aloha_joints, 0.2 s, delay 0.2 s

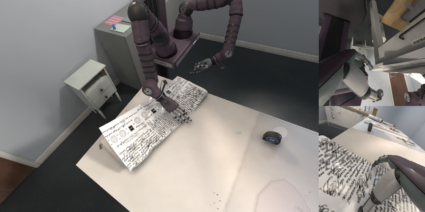R joints 60 18 -8 131 -89 -37 44, 359 -521 902, 12 29 -95, 97 -22 6, 114, tips 19 -44 126, 23 117 139, 4 171 116, -18 161 111, -41 136 96. L joints -1 68 22 102 32 56 70, 318 -180 940, -46 -84 29, 51 2 86, 42, tips 15 -2 140, 15 -82 141, 7 -35 80, -9 -32 70, -22 -31 62. Torso joints 595. Camera 664 -994 1754, -40 42 -81, 83 54 -13
[-0.015, 1.181, 0.389, 1.779, 0.551, 0.971, 1.219, 0.37, 0.015, -0.002, 0.140, 0.015, -0.082, 0.141, 0.007, -0.035, 0.080, -0.009, -0.032, 0.070, -0.022, -0.031, 0.062, 1.041, 0.321, -0.136, 2.295, -1.562, -0.641, 0.764, 1.00, 0.019, -0.044, 0.126, 0.023, 0.117, 0.139, 0.004, 0.171, 0.116, -0.018, 0.161, 0.111, -0.041, 0.136, 0.096, 0.595]

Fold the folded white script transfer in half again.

[0.036, 1.256, 0.381, 1.693, 0.570, 1.117, 1.289, 0.37, 0.015, -0.001, 0.140, 0.015, -0.082, 0.141, 0.007, -0.035, 0.080, -0.009, -0.032, 0.070, -0.022, -0.031, 0.062, 0.998, 0.332, -0.103, 2.301, -1.403, -0.580, 0.720, 1.00, 0.017, -0.043, 0.127, 0.022, 0.115, 0.139, 0.004, 0.171, 0.116, -0.018, 0.161, 0.111, -0.041, 0.136, 0.096, 0.595]
